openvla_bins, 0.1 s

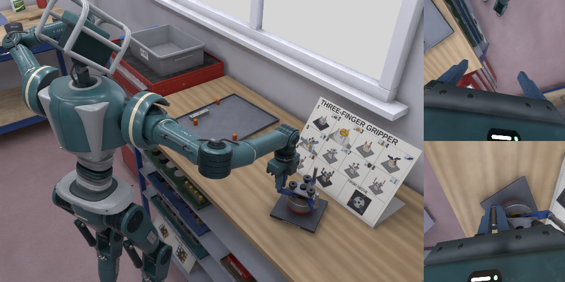R 234 150 1318, 1 80 60, 76 -39 52, 11. L -487 -299 1621, 1 80 60, -100 -1 3, 110. Base. Camera 1023, -1 -80 -60

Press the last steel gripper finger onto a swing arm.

128 129 128 128 128 128 0 128 128 128 128 128 128 255 128 128 128
